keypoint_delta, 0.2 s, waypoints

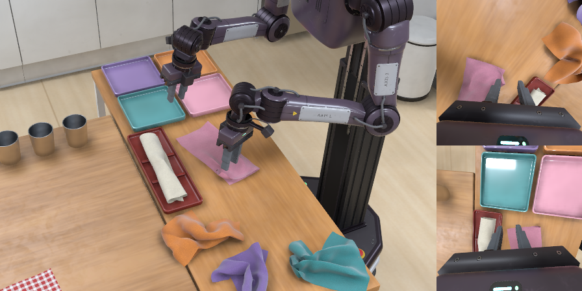R -95 1205 1559, -18 98 7, 81 11 57, 28. L 64 1251 1327, -13 98 -11, -57 -17 -81, 36. Base. Camera 1339, 2 67 74, 100 -3 0

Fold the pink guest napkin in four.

R500500500 L492519509501500501489498509 B500500500
